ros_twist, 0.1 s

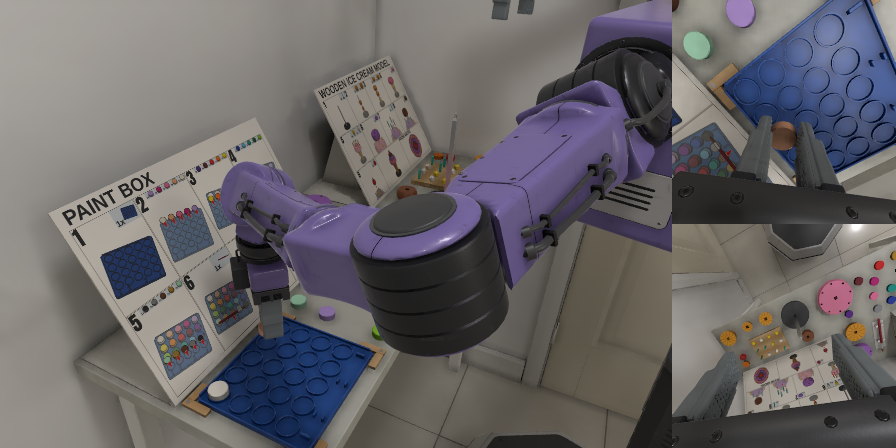R 380 -186 1215, 0 0 -100, 0 100 0, 94. L 385 438 845, 0 -1 -100, -86 52 -1, 27. Base. Camera -70 778 1335, 60 -63 -50, -73 -69 0

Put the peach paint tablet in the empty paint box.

right_twist: {linear: {x: 0.000, y: 0.000, z: 0.000}, angular: {x: 0.00, y: 0.00, z: 0.00}}
right_gripper: {position: 0.094}
left_twist: {linear: {x: -0.001, y: 0.135, z: -0.024}, angular: {x: -0.02, y: -0.04, z: 0.05}}
left_gripper: {position: 0.023}
cmd_vel: {linear: {x: 0.000, y: 0.000}, angular: {z: 0.00}}
